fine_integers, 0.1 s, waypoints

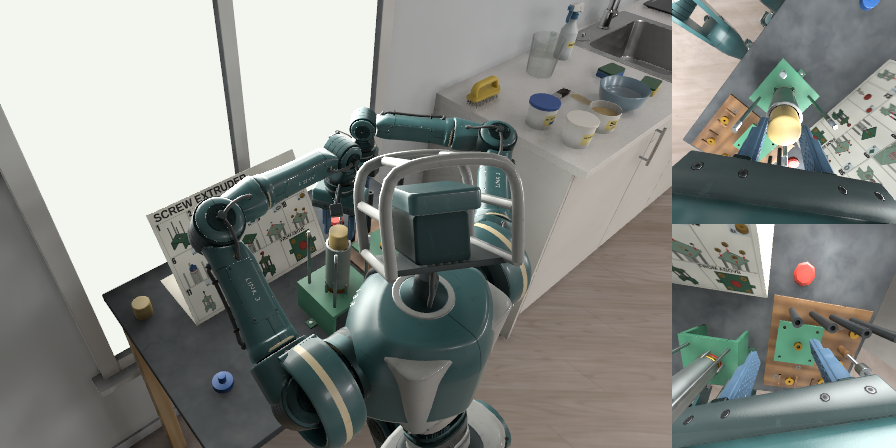R 472 -271 204, 1 0 -100, 38 -93 0, 70. L 349 -99 265, 0 0 -100, 86 50 0, 43. Base. Camera -301 483 1090, 55 -49 -68, -65 -76 2
47168,-27078,20399,30799,6066,151,6984,34907,-9855,26473,15635,27216,-8,4339,0,0,0

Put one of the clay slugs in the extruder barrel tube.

47138,-27083,20460,30835,6075,11,6984,34912,-9840,24283,15501,27279,-56,3689,9,4,-3
